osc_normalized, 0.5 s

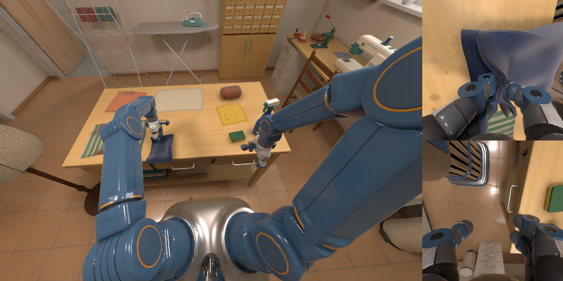R 328 -231 1052, 0 0 -100, 100 0 0, 56, tips 0 -40 116, 15 39 118, -15 39 118. L 582 280 911, -25 -1 -97, -97 0 25, 0, tips 0 23 115, 15 0 116, -16 1 115. Camera 51 -5 1613, 56 -4 -83, -7 -100 0

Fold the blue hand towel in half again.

[0.000, 0.000, 0.000, 0.000, 0.000, 0.000, 0.02, 0.000, 0.000, 0.000, 0.000, 0.000, 0.000, 0.000, 0.000, 0.000, 0.003, 0.001, 0.014, 0.000, 0.000, 0.000, 0.13, 0.000, 0.118, 0.024, 0.001, -0.212, 0.009, 0.000, -0.204, 0.005]
